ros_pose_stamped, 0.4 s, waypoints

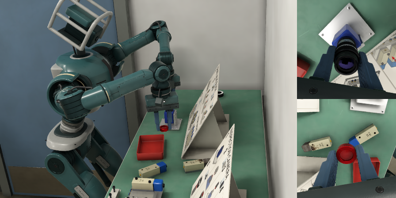R 454 -324 1052, 0 0 -100, -93 -36 0, 31. L 373 125 948, 0 0 -100, 81 58 0, 36. Base. Camera 784 -1622 1740, -26 88 -40, 97 24 -9
right_pose: {position: {x: 0.4543, y: -0.3240, z: 1.0525}, orientation: {x: -0.826, y: 0.564, z: 0.002, w: 0.000}}
right_gripper: {position: 0.0307}
left_pose: {position: {x: 0.3731, y: 0.1252, z: 0.9479}, orientation: {x: -0.456, y: -0.890, z: 0.001, w: 0.001}}
left_gripper: {position: 0.0357}
base: {forward: 0.0000, left: 0.0000, turn_left: 0.000}

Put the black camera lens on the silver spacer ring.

right_pose: {position: {x: 0.4545, y: -0.3236, z: 1.0521}, orientation: {x: -0.826, y: 0.564, z: 0.002, w: 0.000}}
right_gripper: {position: 0.0210}
left_pose: {position: {x: 0.3742, y: 0.1261, z: 0.9477}, orientation: {x: -0.797, y: -0.603, z: 0.001, w: 0.001}}
left_gripper: {position: 0.0259}
base: {forward: 0.0005, left: -0.0006, turn_left: 0.000}
